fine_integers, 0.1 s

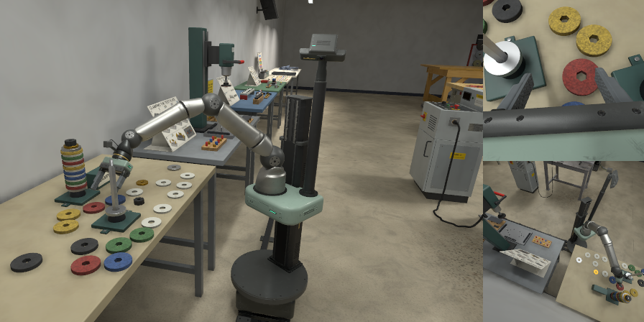R 765 -172 79, 67 29 -69, 40 -92 0, 88. Base. Camera 1170 996 601, -65 -69 -33, -74 67 3
76549,-17189,7862,-26827,-5600,-11585,8784,0,0,0

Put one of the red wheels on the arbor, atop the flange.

77934,-19655,6361,-26915,-5413,-11655,8784,1,1,0
